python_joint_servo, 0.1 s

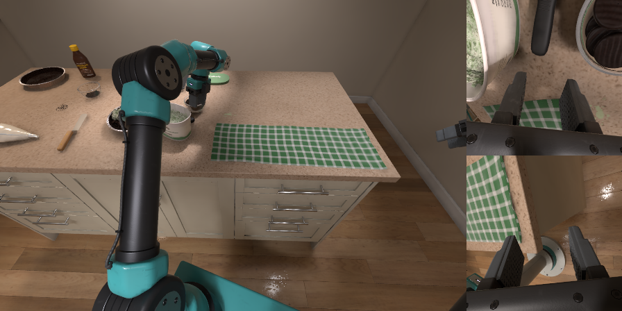R joints 16 45 49 14 75 -33, 747 -477 1041, 25 49 -84, 26 -87 -43, 55. L joints 5 44 67 -27 83 81, 692 431 1013, -24 12 -96, 94 -21 -26, 42. Camera 44 27 1500, 63 23 -74, 35 -94 0
right.servo_j([0.287, 0.780, 0.862, 0.246, 1.309, -0.582])
right.gripper.move(0.055)
left.servo_j([0.085, 0.765, 1.178, -0.479, 1.446, 1.420])
left.gripper.move(0.042)

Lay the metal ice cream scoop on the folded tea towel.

left.servo_j([0.097, 0.764, 1.189, -0.483, 1.431, 1.415])
